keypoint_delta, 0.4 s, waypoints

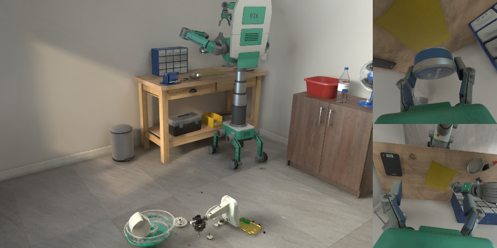R 422 166 3737, 0 100 0, -89 0 -45, 116. L 201 448 3760, 1 84 55, -100 1 1, 79. Base. Camera 1594, 0 33 94, 100 0 0

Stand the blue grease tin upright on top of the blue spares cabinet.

R500500500 L375446487488499478452501515 B500500500
